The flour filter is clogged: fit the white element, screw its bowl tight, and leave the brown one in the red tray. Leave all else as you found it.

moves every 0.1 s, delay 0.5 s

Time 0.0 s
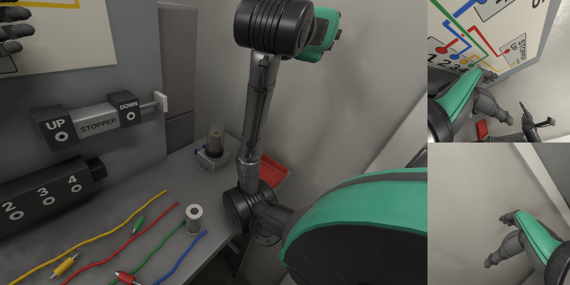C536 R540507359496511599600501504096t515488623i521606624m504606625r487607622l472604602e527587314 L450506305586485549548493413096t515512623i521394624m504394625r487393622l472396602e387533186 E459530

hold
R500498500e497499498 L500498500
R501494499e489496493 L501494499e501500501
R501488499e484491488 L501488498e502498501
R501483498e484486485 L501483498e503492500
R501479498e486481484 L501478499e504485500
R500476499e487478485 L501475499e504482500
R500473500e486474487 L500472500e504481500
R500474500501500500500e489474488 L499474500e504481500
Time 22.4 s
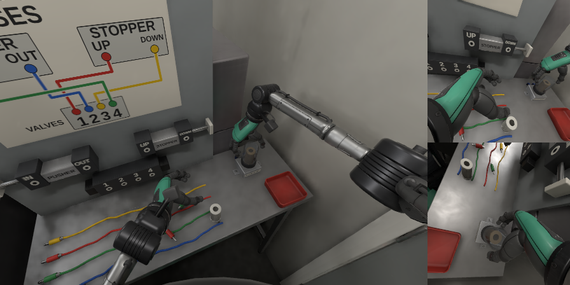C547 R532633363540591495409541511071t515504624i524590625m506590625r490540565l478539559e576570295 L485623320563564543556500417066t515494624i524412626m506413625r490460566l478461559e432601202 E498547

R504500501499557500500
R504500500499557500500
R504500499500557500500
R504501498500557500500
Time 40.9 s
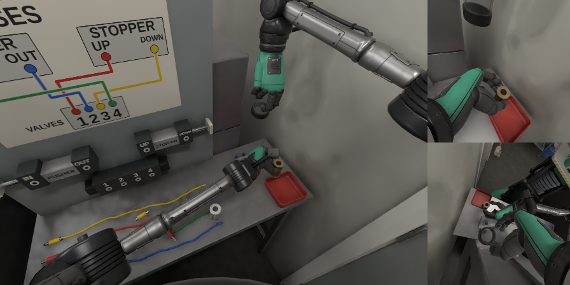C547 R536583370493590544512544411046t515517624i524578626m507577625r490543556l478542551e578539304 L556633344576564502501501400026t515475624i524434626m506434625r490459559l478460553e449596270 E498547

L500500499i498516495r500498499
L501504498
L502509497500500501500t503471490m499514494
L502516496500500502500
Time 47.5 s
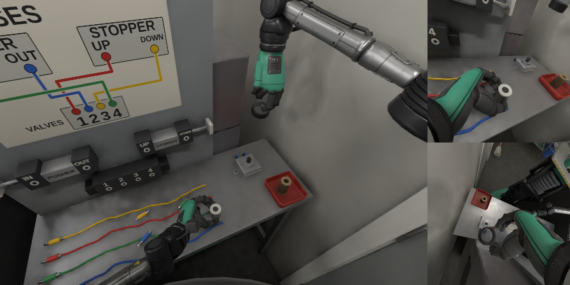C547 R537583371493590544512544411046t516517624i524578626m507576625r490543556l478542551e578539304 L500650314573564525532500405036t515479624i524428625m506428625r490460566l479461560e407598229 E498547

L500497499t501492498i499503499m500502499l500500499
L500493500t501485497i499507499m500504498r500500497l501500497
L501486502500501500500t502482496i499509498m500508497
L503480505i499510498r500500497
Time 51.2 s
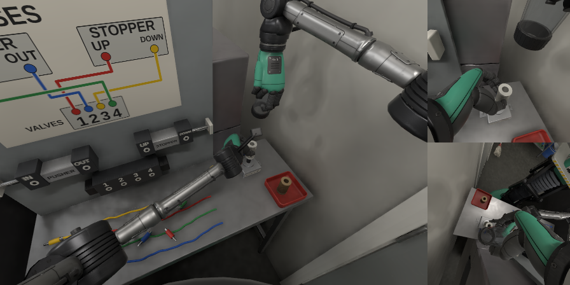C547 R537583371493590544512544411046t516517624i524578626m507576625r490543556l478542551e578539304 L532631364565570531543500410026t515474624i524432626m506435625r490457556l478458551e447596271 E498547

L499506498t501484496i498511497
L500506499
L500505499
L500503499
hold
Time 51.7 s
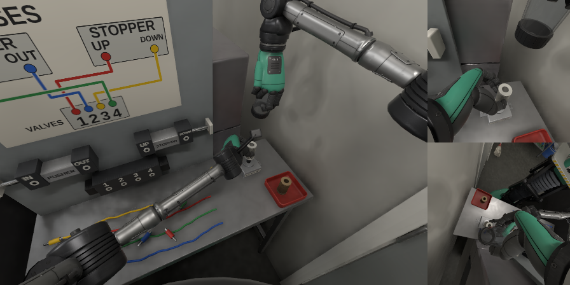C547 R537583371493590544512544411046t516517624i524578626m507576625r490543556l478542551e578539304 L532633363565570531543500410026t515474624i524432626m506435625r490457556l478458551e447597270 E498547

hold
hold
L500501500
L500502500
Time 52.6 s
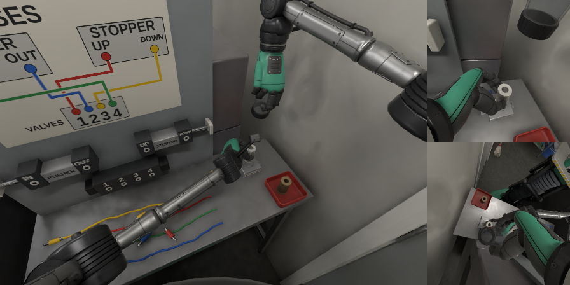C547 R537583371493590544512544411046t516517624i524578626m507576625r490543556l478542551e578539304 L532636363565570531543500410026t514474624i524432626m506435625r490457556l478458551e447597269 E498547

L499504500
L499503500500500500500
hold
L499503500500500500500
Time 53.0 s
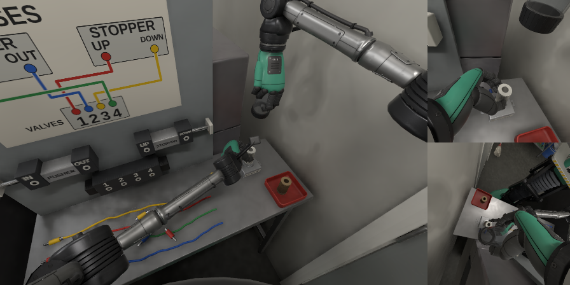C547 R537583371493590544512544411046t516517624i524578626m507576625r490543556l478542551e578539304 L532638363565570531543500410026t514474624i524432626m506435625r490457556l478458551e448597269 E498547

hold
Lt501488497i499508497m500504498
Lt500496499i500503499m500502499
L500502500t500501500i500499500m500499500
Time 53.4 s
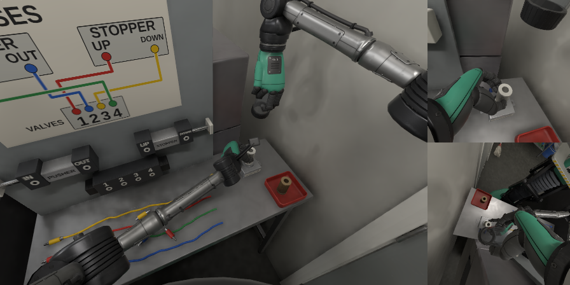C547 R537583371493590544512544411046t516517624i524578626m507576625r490543556l478542551e578539304 L532639363565569531543500410026t515475624i524432626m506435625r490457556l478458551e448597269 E498547

Lt500501500i500499500m500498500e499498502
L499501500t500502500i500498500m500497500
L495498498t500502500i500498500m500497500
R500501499 L491495494t500505500i500494500m500493500r500501501l500501501
R498506498498500499500 L483492485t500510500i500490500m500488501r500501502l500500503
R497513496495500498500 L474490477t500514500i500486500m500484501r500502506l500501504
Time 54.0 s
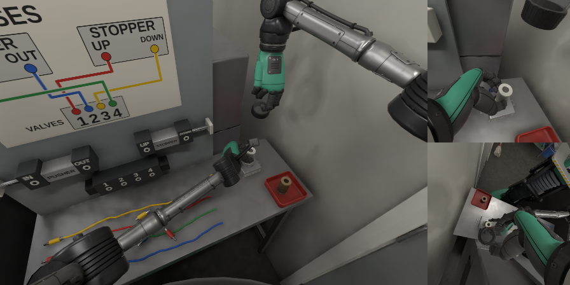C547 R537583371493590544512544411046t516517624i524578626m507576625r490543556l478542551e578539304 L532639363565569531543500410028t515476624i524431625m506435625r490457556l478458551e448597269 E498547

R494524492494500498500 L468487468t500511500r500501504l501503504e459508477
R492534490495500498500 L464486461501499499500t500506500m500493500r500503504l501502505e455506471
R492540488495500498500 L461486456501497498500r500502503e455504465
R493539489494500498500 L459486456501496498500r500501503e456500461
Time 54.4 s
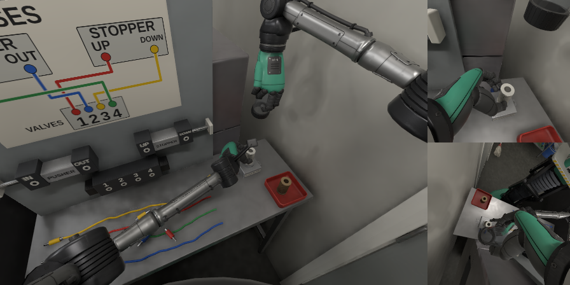C547 R536584370493590544512544411046t516517624i524578626m507576625r490543556l478542551e577540304 L529638361565569531543500410036t515479624i524427625m506429625r490458556l478459551e443599266 E498547

R495535491494500499500 L458486456501495498500r500500502l500500502e458495459
R495529494495500499500 L458486457501495498500r500500502e458490458
R497521496495500498500 L459486458501495497500r500499502e460485460
R498513498495500498500 L462488462501495498500e463482463
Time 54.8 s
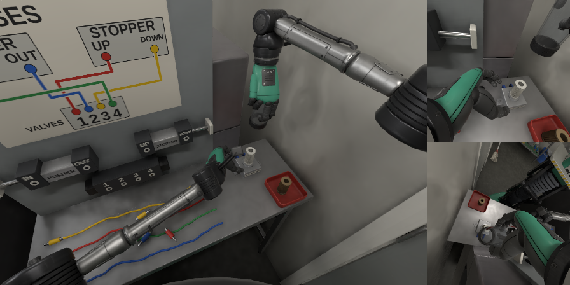C547 R534595367496593536513536408046t516517624i524578626m507576625r490543556l478542551e574545304 L515633347565569533544500410062t515492624i524415625m506415626r490460562l479461557e425601254 E498547

R499505499 L471491471501496498500e472483473
R499501500499500500500 L482494482
R501500500 L492497491
L498498497501500500500
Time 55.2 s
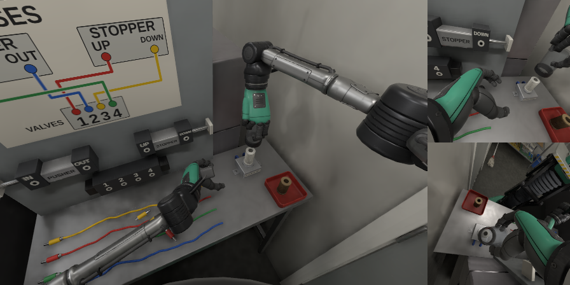C547 R532610363498596528514528405046t516517624i524578626m507576625r490543556l478542551e569550304 L497627329564566538551500414062t515492624i524415625m506415626r490461565l478461559e407598237 E498547

hold
hold
R500501500
R501505500500500501500
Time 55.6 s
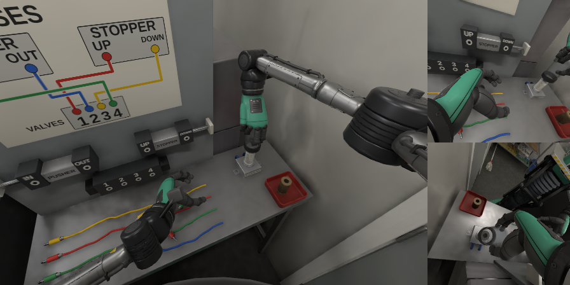C547 R532612363500597524514524404046t516517624i524578626m507576625r490543556l478542551e567551305 L486623318564565542555500416062t515492624i524415625m506415626r490460566l478461560e399592229 E498547

R502512500 L500500500
R502519500499500501500
R501526500
R500529500 L500500500
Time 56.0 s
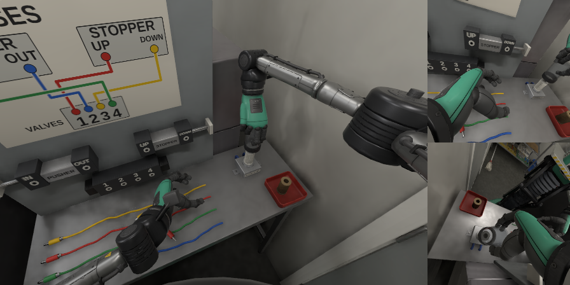C547 R532612363500597524514524404046t516517624i524578626m507576625r490543556l478542551e566551305 L486623318564564542555500416062t515492624i524415625m506415626r490460566l478461560e398592228 E498547

R500528499
R500523500501500500500
R500518500
R500513500
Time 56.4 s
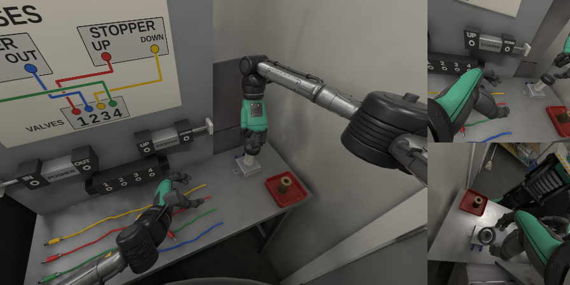C547 R532618363498597523514523404046t516517624i524578626m507576625r490543556l478542551e564554304 L486623318564564542555500416062t515492624i524415625m506415626r490460566l478461560e398592229 E498547

R500508499
R500504500500502500500
R499501500500513500500
R499501500500526500500
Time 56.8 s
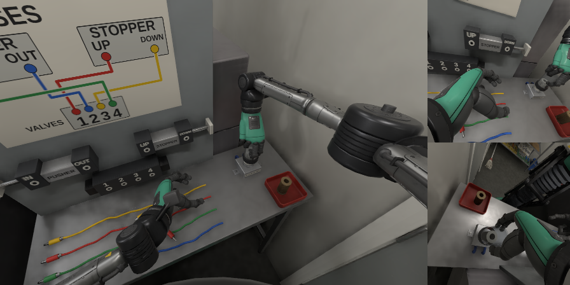C547 R532629363498597524514524404046t516517624i524578626m507576625r490543556l478542551e561558303 L486623318564564542555500416062t515492624i524415625m506415626r490460566l478461560e399592229 E498547

R498501501500541500500
R498501502500552501500e519504497
R499501502500557501500
R499501502500558500500
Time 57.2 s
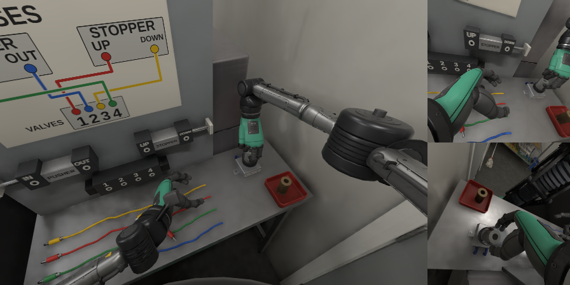C547 R532632363499597524511524403046t516517624i524578625m507576625r490543556l478542551e559559303 L486623318564564542555500416062t515492624i524415625m506415626r490460566l478461560e399592229 E498547

R499501502501559498500
R499501503502559497500
R500501503502558496500e531505488
R500501504501558495500
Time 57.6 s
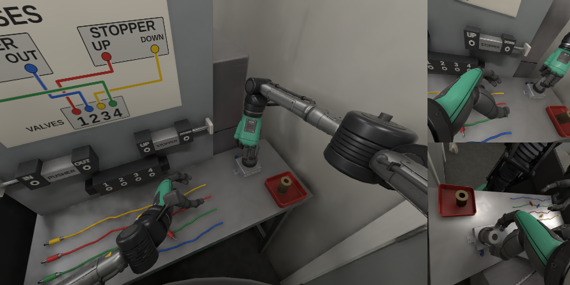C547 R532632363513597520452524415046t516517624i524578625m507576625r490543556l478542551e566561302 L486623318564564542555500416062t515492624i524415625m506415626r490460566l478461560e399592229 E498547

R501501504499558494500
R501502504498558494500
R502502504497558495500
R503503503496558496500e502498500
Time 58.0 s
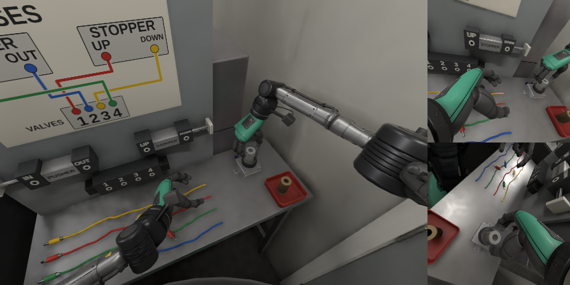C547 R532632363528596505406528480046t515517624i524578625m507576625r490543556l478542551e579564297 L486623318564564542555500416062t515492624i524415625m506415626r490460566l478461560e398592229 E498547

R505503501496559498500
R506503500497559499500
R506503499498558499500
R505503497498558499500
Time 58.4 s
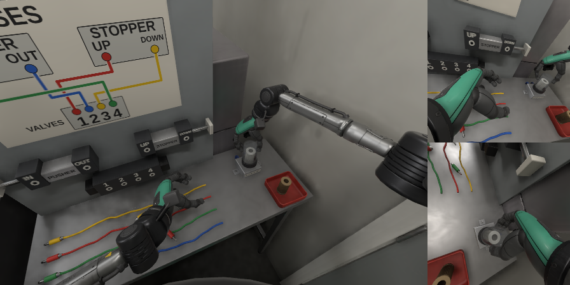C547 R531632364530594482419535546046t515517624i524578625m507576625r490543556l478542551e583565295 L486623318564564542555500416062t515492624i524415625m506415626r490460566l478461560e399592229 E498547

R504503495497558500500t505529494i497482496e496505499
R503504495497558500500e494505500
R502504494497558500500e490507501
R501504493498558501500e489509500
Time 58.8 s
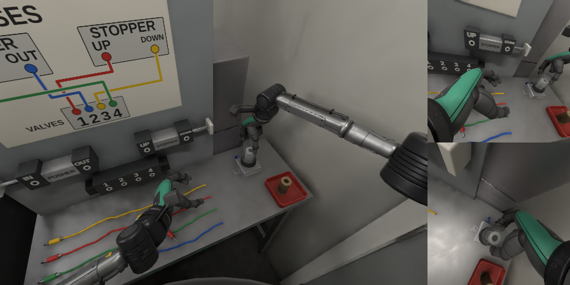C547 R532632364503592461491539591046t514516624i524578625m507577625r490543556l478542551e585565294 L486623318564564542555500416062t515492624i524415625m506415626r490460566l478461560e399592229 E498547

R500504492498558501500t505531492m500486496e487509500
R498504492497558502500e484510501
R496504493497558502500e482511501
R495504494498557502500e482510501
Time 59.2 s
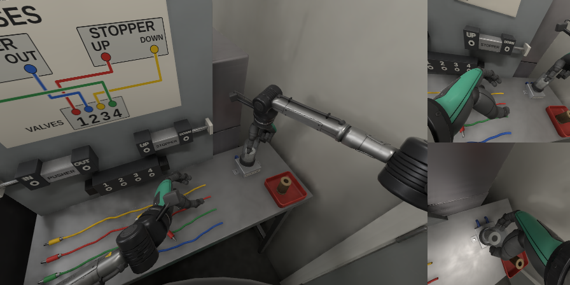C547 R533632364473592472562539568046t515516624i524577625m507576625r490543556l478542551e583567294 L486623318564564542555500416062t515492624i524415625m506415626r490460566l478461560e398592229 E498547

R494504495499550502500
R494504497499540502500
R495504499499524502500t505529493
hold
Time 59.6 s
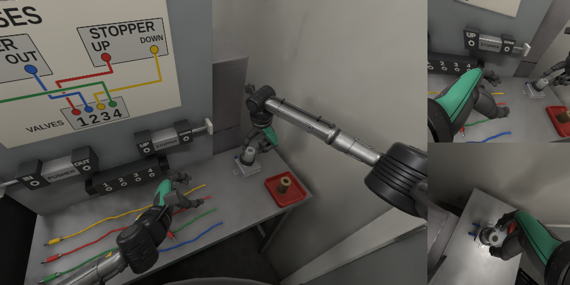C547 R534632364460592502592540499046t515516624i524578625m507577624r490543556l478542551e578571294 L486623318564564542555501416062t515492624i524415625m506415626r490460566l478461560e398592229 E498547

hold
hold
R497503502t502515498i499491499m500493499
R497502502501499502500t499500500i500499500m500499500
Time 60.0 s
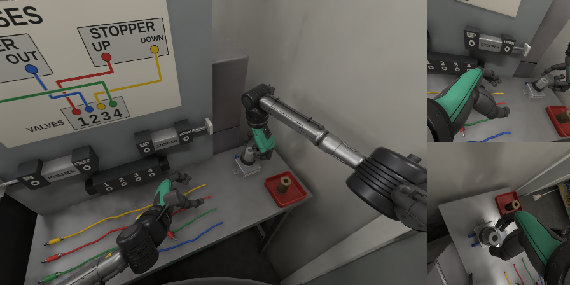C547 R534632363470592525573539444046t515516624i524578625m507577624r490543556l478542551e572574294 L486623318564564542555501416062t515492624i524415625m506415626r490460566l478461560e398592229 E498547

Rt500499500i500501500m500501500
R498502501501497502500t500499500i500501500m500502500
R499501501501487501500t500499500i500502500m500503500
R500499502501474501500t500498500i500502500m500503500
R502499504501459501500t500491499i499508500m500509500r500498503l500498503
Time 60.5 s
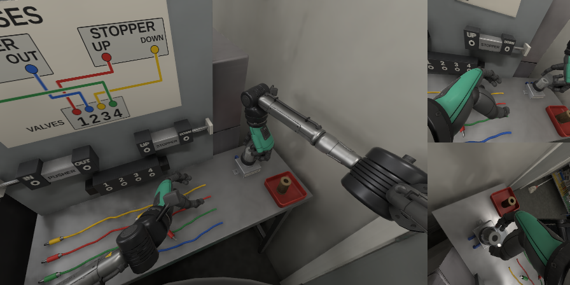C547 R533632363470592525571539441047t516516624i524578625m507577624r490543556l478542551e572573294 L486623318564564542555501416062t515492624i524415625m506415626r490460566l478461560e398592229 E498547

R502499505501448500500t500488499i499513500m500511501r500497504l500499503e516490501
R501499505501444500500t500492500i500508500m499508501r500498506l501498506e517489501
R499499504500443500500t500497500i500502500l501500504e515490500
R498499504500443500500r500500503l500500503e512492500
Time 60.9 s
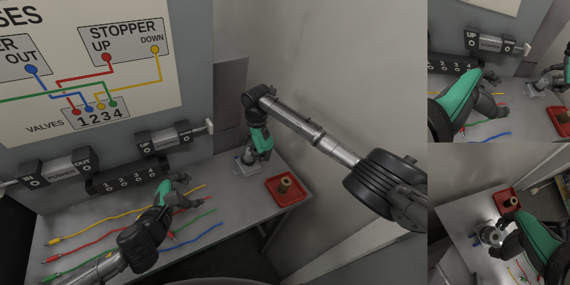C547 R533633362466592521578540451052t515513624i524581625m507579624r490543556l478542551e574573293 L486623318564564542555500416062t515492624i524415625m506415626r490460566l478461560e399592228 E498547

R498499504501443500500t500501500r500500502l500500502e511492500
R497499503501443500500r500500502e510493499
R496499503501443500500r500500502
R497499502501443500500r500500502l500500501
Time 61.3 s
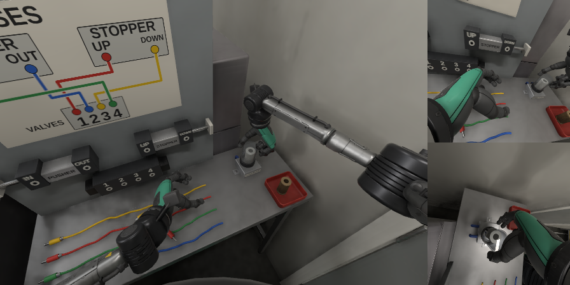C547 R533632363460591493590541517074t515502624i524592625m507590625r490540561l478540555e580569294 L486623318564564542555500416062t515492624i524415625m506415626r490460566l478461560e399592229 E498547

R496500501501443500500
R495499500501443500500e500494503
R495499499501443500500l501499501e498494504
R496500498501443500500e496496504
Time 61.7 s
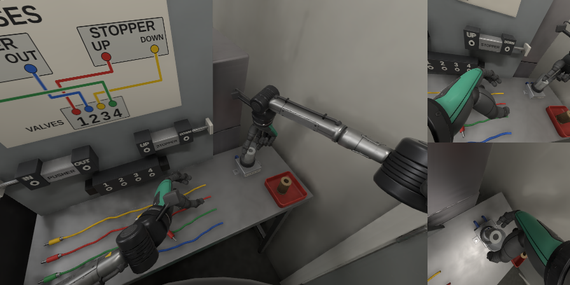C547 R532632364479591465547541578072t515503624i524590625m506590625r490540564l478540558e584566294 L486623318564564542555500416062t515492624i524415625m506415626r490460566l478461560e399592229 E498547

R496500497501443500500e494497504
R497499496501443500500
R498500496500443500500
R499500496500443500500
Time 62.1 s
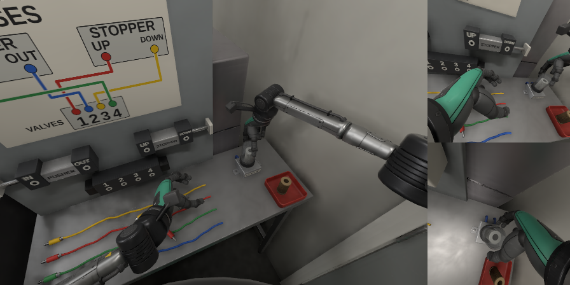C547 R532632364512591461474541587072t515503624i524590625m506590625r490540566l478540559e584564295 L486623318564564542555500416062t515492624i524415625m506415626r490460566l478461560e399592229 E498547

R500500495501443500500
R501500495501443500500
R502500496500442499500e489494506
R502499496500442499500e491493506
